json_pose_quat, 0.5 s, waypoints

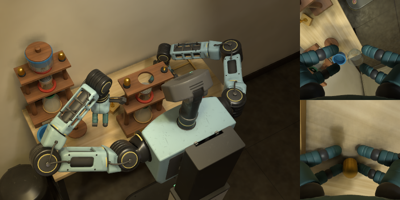R 495 -194 -2, 0 0 -100, -34 94 0, 22, tips 19 -20 109, 19 18 108, -19 19 108, -19 -19 109. L 259 233 331, 0 0 -100, -87 50 0, 33, tips 19 24 110, 19 -24 109, -19 -25 109, -19 25 109. Camera -500 546 1671, 46 -32 -83, -50 -87 6
{"right": {"position": [0.495, -0.194, -0.002], "rotation": [0.001, 0.172, -0.985, -0.001], "gripper": 0.022, "thumb": [0.019, -0.020, 0.109], "index": [0.019, 0.018, 0.108], "middle": [-0.019, 0.019, 0.108], "ring": [-0.019, -0.019, 0.109]}, "left": {"position": [0.259, 0.233, 0.331], "rotation": [0.001, 0.500, -0.866, 0.000], "gripper": 0.033, "thumb": [0.019, 0.024, 0.110], "index": [0.019, -0.024, 0.109], "middle": [-0.019, -0.025, 0.109], "ring": [-0.019, 0.025, 0.109]}}

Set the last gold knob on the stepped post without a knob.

{"right": {"gripper": 0.000, "thumb": [0.019, -0.009, 0.102], "index": [0.019, 0.003, 0.098], "middle": [-0.019, 0.004, 0.098], "ring": [-0.019, -0.003, 0.098]}, "left": {"thumb": [0.019, 0.025, 0.110]}}
